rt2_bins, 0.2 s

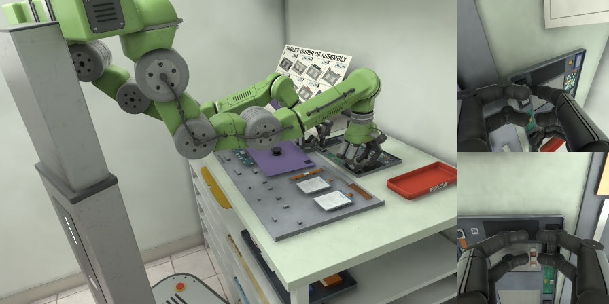R 536 -442 5, 0 0 -100, -93 38 -1, 9, tips 18 -13 131, 18 12 130, -18 13 130, -18 -13 131. L 587 -280 19, 38 -37 -85, 73 -44 52, 0, tips 0 0 147, 18 -11 108, -18 -11 108, -18 11 109. Base. Camera -306 -848 540, 58 68 -45, 72 -68 -12

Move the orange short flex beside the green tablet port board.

0 129 128 130 128 128 128 237 128 128 128 128 128 128 128 128 128 128 128 128 128 128 128 128 128 128 255 128 128 128 128 128 128 128 128 128 128 128 128 128 128 128
